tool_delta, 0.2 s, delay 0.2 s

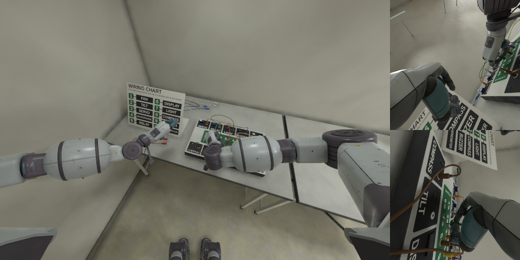R 159 660 466, 67 58 47, -52 -10 85, 0, tips 24 43 133, 28 69 135, 9 56 79. L -131 566 486, 29 58 76, -65 70 -29, 6, tips 24 -40 133, 26 -77 135, 9 -54 92. Base. Head 0 51. Camera 740, 0 78 63, 100 0 0

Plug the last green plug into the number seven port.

R507498504497501502500t500504498i501496498m500499501 L500500500t500500500i500500500m500500500 E500499
